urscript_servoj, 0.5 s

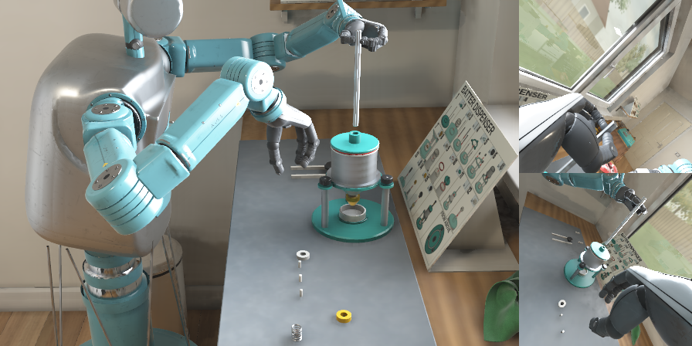R joints 104 78 -59 120 103 -80 6, 449 -293 271, 0 0 -100, 77 64 0, 37, tips 15 21 124, 23 73 126, 7 73 125. L joints 95 21 -55 76 120 -42 51, 588 -65 430, -42 -91 -2, -91 42 3, 1, tips 17 -34 106, 19 -56 108, 7 -45 63. Torso joints 199. Base. Camera 449 -1522 865, -4 89 -45, 100 3 -3
servoj([1.8146, 1.3529, -1.0303, 2.0903, 1.8011, -1.3987, 0.1040]) # right
rq_move(156) # right
set_thumb([0.015, 0.021, 0.124]) # right
set_index([0.023, 0.073, 0.126]) # right
set_middle([0.007, 0.073, 0.125]) # right
servoj([1.6651, 0.3583, -0.9528, 1.3285, 2.0930, -0.7282, 0.8969]) # left
rq_move(252) # left
set_thumb([0.017, -0.034, 0.106]) # left
set_index([0.019, -0.056, 0.108]) # left
set_middle([0.007, -0.045, 0.063]) # left
set_torso([0.199])
set_base([0.000, 0.000, 0.0000])

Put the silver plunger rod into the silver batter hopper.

servoj([1.8154, 1.3533, -1.0291, 2.0887, 1.8026, -1.3999, 0.1027]) # right
servoj([1.6562, 0.3439, -0.9646, 1.3354, 2.0743, -0.7033, 0.9045]) # left
rq_move(255) # left
set_thumb([0.018, -0.038, 0.104]) # left
set_index([0.019, -0.052, 0.106]) # left
